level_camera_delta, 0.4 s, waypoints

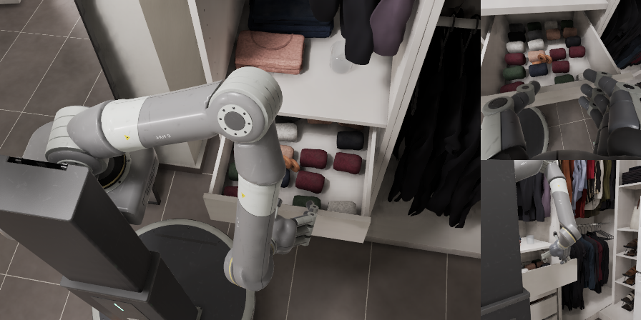R 15 1271 525, 32 63 71, 91 0 -41, 77, tips 0 -52 176, 30 49 178, 0 49 178, -30 49 178. Camera 1465, -7 88 47, 100 8 0

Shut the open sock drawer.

R489560463499492501501t500500500i500500500m500500500r500500500
